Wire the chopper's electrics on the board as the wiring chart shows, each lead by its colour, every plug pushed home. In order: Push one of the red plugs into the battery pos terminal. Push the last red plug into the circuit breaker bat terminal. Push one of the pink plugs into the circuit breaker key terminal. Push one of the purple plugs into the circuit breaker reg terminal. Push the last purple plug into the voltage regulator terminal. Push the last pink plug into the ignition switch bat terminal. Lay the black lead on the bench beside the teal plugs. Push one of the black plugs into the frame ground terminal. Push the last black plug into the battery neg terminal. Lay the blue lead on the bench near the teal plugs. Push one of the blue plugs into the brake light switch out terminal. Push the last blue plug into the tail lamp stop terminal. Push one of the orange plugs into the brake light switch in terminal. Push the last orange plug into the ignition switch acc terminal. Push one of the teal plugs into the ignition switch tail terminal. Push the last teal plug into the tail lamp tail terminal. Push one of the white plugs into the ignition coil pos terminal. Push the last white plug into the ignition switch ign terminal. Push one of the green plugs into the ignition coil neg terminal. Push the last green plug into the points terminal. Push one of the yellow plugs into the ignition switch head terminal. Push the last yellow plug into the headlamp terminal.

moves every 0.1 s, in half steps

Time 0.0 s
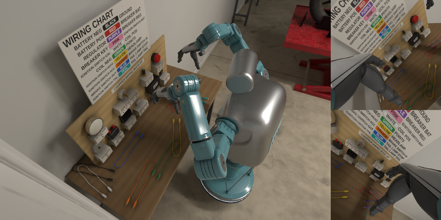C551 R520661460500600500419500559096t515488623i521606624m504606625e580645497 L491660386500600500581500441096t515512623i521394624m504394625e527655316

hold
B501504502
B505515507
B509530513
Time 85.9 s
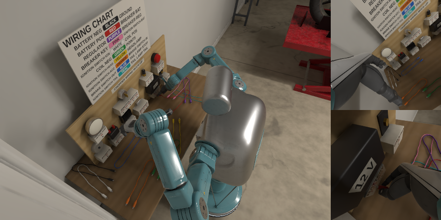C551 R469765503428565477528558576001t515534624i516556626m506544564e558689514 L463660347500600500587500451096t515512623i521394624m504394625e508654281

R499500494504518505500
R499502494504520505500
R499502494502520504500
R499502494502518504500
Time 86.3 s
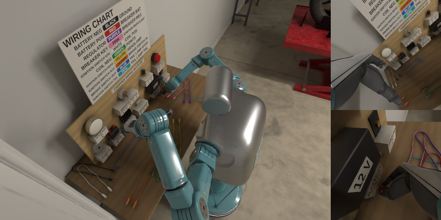C551 R469765502423563490538557573001t515534624i516556626m506545563e555690513 L463660347500600500587500451096t515512623i521394624m504394625e508654281

R499502494502516504500
R498502496502512504500
R498500496501508503500
hold
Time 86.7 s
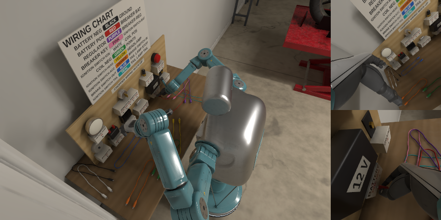C551 R469765501421561498543557570001t515534624i516556626m506545563e552691512 L463660347500600500587500451096t515512623i521394624m504394625e508654281

R498500499500502500500
hold
hold
Rt503513496
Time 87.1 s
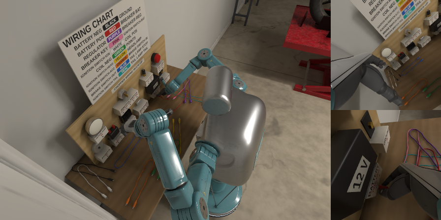C551 R469765501421561499544557569001t515534624i516556626m506545563e552691512 L463660347500600500587500451096t515512623i521394624m504394625e508654281

hold
hold
R499500502t503518494i503481493
Rt504520493i504480492
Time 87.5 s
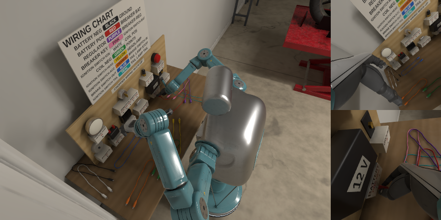C551 R469765501421561499544557569001t515534624i516556626m506545563e552691512 L463660347500600500587500451096t515512623i521394624m504394625e508654281

R496500502
R494500501
hold
hold
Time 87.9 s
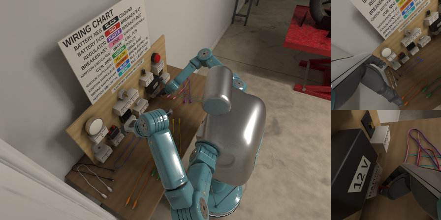C551 R469765501421561499544557569001t515534624i516556626m506545562e552691512 L463660347500600500587500451096t515512623i521394624m504394625e508654281

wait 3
R496500502
hold
R493500503
hold
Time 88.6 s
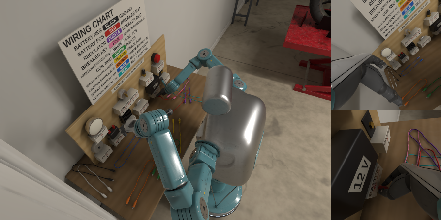C551 R468765501421561499544557569001t515534624i516556626m506545562e552691512 L463660347500600500587500451096t515512623i521394624m504394625e508654281

R493500503
hold
hold
hold
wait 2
